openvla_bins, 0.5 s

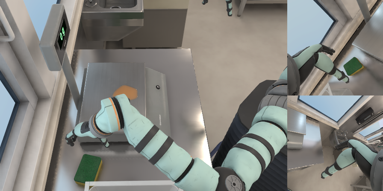R 246 -296 875, 0 60 80, -72 -55 42, 81, tips 13 -10 103, 18 89 104, 3 89 105. L -153 135 744, 0 65 76, 99 11 -9, 81, tips 13 10 103, 18 -89 104, 3 -90 105. Camera 861, 1 -60 -80

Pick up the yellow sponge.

128 128 128 128 128 128 255 128 128 128 128 128 128 128 128 128 111 176 175 128 120 118 255 128 128 128 128 128 128 128 128 128
